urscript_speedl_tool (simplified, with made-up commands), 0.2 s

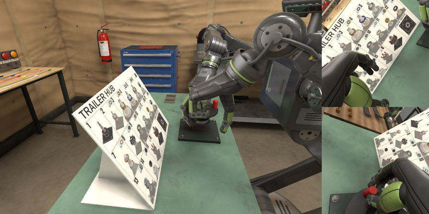R 154 283 592, 4 100 -5, -63 -2 -78, 8, tips 15 33 124, 23 58 126, 6 54 125, -10 43 56, -22 42 51. L 105 221 370, 0 100 0, 83 0 -55, 60, tips 15 -9 124, 24 -84 125, 6 -84 125, -10 -41 66, -22 -39 60. Base. Camera 423, -1 43 90, 100 2 0

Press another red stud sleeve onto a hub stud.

right: speedl(in_tool([-0.001, -0.002, -0.008, 0.00, 0.00, 0.00]), a=5)
right: rq_move(255)
right: set_thumb([-0.011, -0.077, 0.027])
right: set_index([0.011, 0.051, 0.023])
right: set_middle([0.000, 0.015, 0.001])
right: set_ring([0.000, 0.000, 0.000])
right: set_little([0.000, 0.000, 0.000])
left: speedl(in_tool([0.000, 0.000, 0.000, 0.00, 0.00, 0.00]), a=5)
left: rq_move(95)
left: set_thumb([0.000, 0.000, 0.000])
left: set_index([0.000, 0.000, 0.000])
left: set_middle([0.000, 0.000, 0.000])
left: set_ring([0.000, 0.000, 0.000])
left: set_little([0.000, 0.000, 0.000])
set_base([0.000, 0.000, 0.00])
